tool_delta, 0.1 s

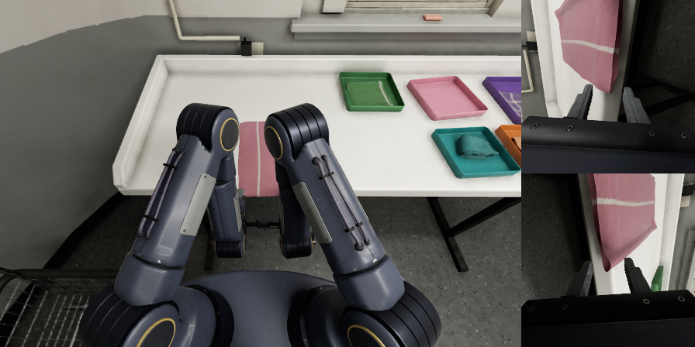R 79 730 390, -5 51 86, 0 -86 51, 46. L -65 735 390, 5 51 86, 0 86 -51, 44. Base. Head 0 56. Camera 748, 0 83 56, 100 0 0

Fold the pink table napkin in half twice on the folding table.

R499493506488500499505 L500506506512501501503 E500500
